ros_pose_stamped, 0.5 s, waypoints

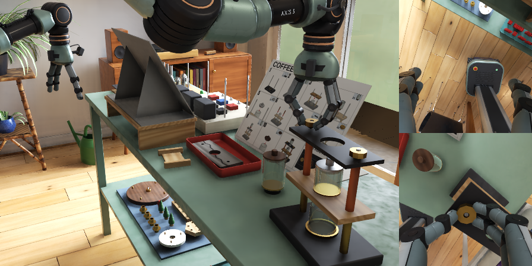R 469 -553 246, 0 -1 -100, 14 -99 0, 19, tips 0 -19 145, 12 19 146, -12 16 146. L 389 238 193, 0 0 -100, 0 -100 0, 126, tips 0 75 145, 12 -74 147, -12 -74 147. Base. Camera -304 -889 525, 72 60 -36, 64 -77 0
right_pose: {position: {x: 0.4687, y: -0.5527, z: 0.2459}, orientation: {x: 0.997, y: 0.071, z: -0.002, w: 0.003}}
right_gripper: {position: 0.0193}
right_thumb: {thumb_x: 0.0000, thumb_y: -0.0190, thumb_z: 0.1446}
right_index: {index_x: 0.0115, index_y: 0.0190, index_z: 0.1462}
right_middle: {middle_x: -0.0115, middle_y: 0.0158, middle_z: 0.1461}
left_pose: {position: {x: 0.3891, y: 0.2383, z: 0.1935}, orientation: {x: -1.000, y: 0.000, z: 0.001, w: 0.001}}
left_gripper: {position: 0.1261}
left_thumb: {thumb_x: 0.0000, thumb_y: 0.0751, thumb_z: 0.1454}
left_index: {index_x: 0.0115, index_y: -0.0741, index_z: 0.1465}
left_middle: {middle_x: -0.0115, middle_y: -0.0741, middle_z: 0.1465}
base: {forward: 0.0000, left: 0.0000, turn_left: 0.000}

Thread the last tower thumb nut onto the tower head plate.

right_pose: {position: {x: 0.4719, y: -0.5513, z: 0.2444}, orientation: {x: 0.886, y: -0.465, z: -0.002, w: -0.001}}
right_gripper: {position: 0.0044}
right_thumb: {thumb_x: 0.0000, thumb_y: -0.0008, thumb_z: 0.1367}
right_index: {index_x: 0.0115, index_y: 0.0016, index_z: 0.1399}
right_middle: {middle_x: -0.0115, middle_y: 0.0041, middle_z: 0.1420}
left_pose: {position: {x: 0.3895, y: 0.2382, z: 0.1934}, orientation: {x: -1.000, y: 0.000, z: 0.001, w: 0.001}}
base: {forward: 0.0001, left: -0.0001, turn_left: 0.000}
